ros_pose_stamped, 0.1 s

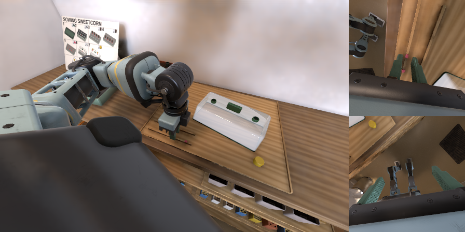R 339 -137 271, 0 0 -100, 0 -100 0, 110. L 372 240 43, 0 0 -100, 94 35 0, 21. Base. Head 46 48. Camera 193 57 414, 47 48 -74, 72 -70 0
right_pose: {position: {x: 0.3391, y: -0.1365, z: 0.2708}, orientation: {x: 1.000, y: 0.000, z: 0.000, w: 0.000}}
right_gripper: {position: 0.1100}
left_pose: {position: {x: 0.3718, y: 0.2399, z: 0.0431}, orientation: {x: -0.570, y: -0.822, z: 0.001, w: 0.000}}
left_gripper: {position: 0.0211}
base: {forward: 0.0000, left: 0.0000, turn_left: 0.000}
head: {pan: 0.798, tilt: 0.831}

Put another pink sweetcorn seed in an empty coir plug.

right_pose: {position: {x: 0.3390, y: -0.1366, z: 0.2710}, orientation: {x: 1.000, y: 0.000, z: 0.000, w: 0.000}}
left_pose: {position: {x: 0.3718, y: 0.2399, z: 0.0301}, orientation: {x: -0.570, y: -0.822, z: 0.001, w: -0.001}}
